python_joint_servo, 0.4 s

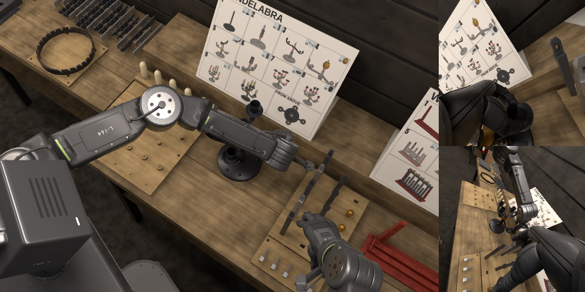R joints -39 118 43 110 130 -51 -35, 471 -227 324, 0 0 -100, 44 90 0, 81, tips 13 -10 103, 18 89 104, 3 89 105, -11 90 102, -24 88 86. L joints 93 0 -115 59 68 -77 106, 644 20 153, 0 0 -100, -77 -64 0, 27, tips 12 -19 105, 20 -57 106, 5 -58 105, -8 -34 56, -18 -33 50. Torso joints 784. Base. Camera 188 -290 1190, 28 37 -89, 80 -59 1
right.servo_j([-0.685, 2.059, 0.751, 1.919, 2.276, -0.887, -0.608])
right.gripper.move(0.081)
right.move_thumb(0.013, -0.010, 0.103)
right.move_index(0.018, 0.089, 0.104)
right.move_middle(0.003, 0.089, 0.105)
right.move_ring(-0.011, 0.090, 0.102)
right.move_little(-0.024, 0.088, 0.086)
left.servo_j([1.624, -0.002, -2.003, 1.024, 1.191, -1.350, 1.848])
left.gripper.move(0.027)
left.move_thumb(0.012, -0.019, 0.105)
left.move_index(0.020, -0.057, 0.106)
left.move_middle(0.005, -0.058, 0.105)
left.move_ring(-0.008, -0.034, 0.056)
left.move_little(-0.018, -0.033, 0.050)
torso.move(0.784)
base.move(0.000, 0.000, 0.000)

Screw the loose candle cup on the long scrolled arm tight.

right.servo_j([-0.685, 2.060, 0.751, 1.920, 2.275, -0.886, -0.606])
left.servo_j([1.611, -0.033, -1.995, 0.974, 1.207, -1.403, 1.883])
left.gripper.move(0.007)
left.move_thumb(0.016, -0.049, 0.093)
left.move_index(0.018, -0.042, 0.100)
left.move_middle(0.005, -0.045, 0.100)
left.move_ring(-0.009, -0.034, 0.053)
left.move_little(-0.018, -0.033, 0.048)
